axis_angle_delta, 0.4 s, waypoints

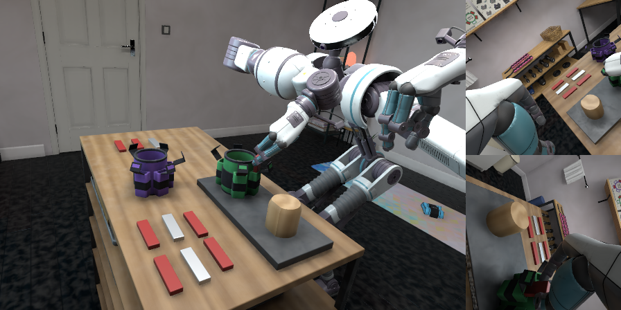R 625 369 140, 38 -43 -82, 75 66 0, 9, tips 21 36 153, 24 76 155, 9 54 79. L 499 671 304, 0 0 -100, -100 0 0, 19, tips 22 -31 153, 22 -86 155, 8 -54 93. Camera 980 1054 463, -34 -86 -39, -94 33 10

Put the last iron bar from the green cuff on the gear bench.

right position: 0.0 0.0 6.0; rotation: 0.58 -0.09 -0.81 0.5; gripper: 0.0; thumb: 0.2 2.3 -0.7; index: 0.3 -2.2 -0.8; middle: 0.0 0.2 -0.1
left position: -0.1 0.0 0.0; rotation: 0.72 -0.60 0.36 0.5; gripper: 1.9; thumb: 0.0 0.0 0.0; index: 0.0 0.0 0.0; middle: 0.0 0.0 0.0
